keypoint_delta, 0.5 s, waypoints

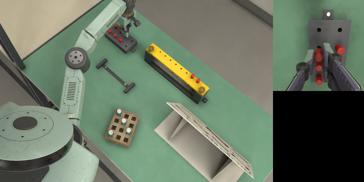R -8 1287 959, 0 100 0, -69 0 -72, 13. Base. Camera 1367, 3 90 43, 100 -3 0

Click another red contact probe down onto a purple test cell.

R520420470491500490509500510 B500500500
